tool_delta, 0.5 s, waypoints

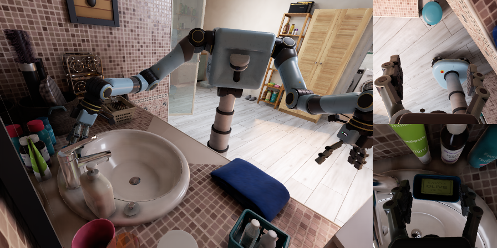R -384 392 506, -40 83 -39, -61 7 79, 82. L 543 353 450, 0 100 1, -100 0 0, 104. Camera 458, 4 47 88, 100 -9 0

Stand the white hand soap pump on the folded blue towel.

R441473416506513489500 L500500500500502500500
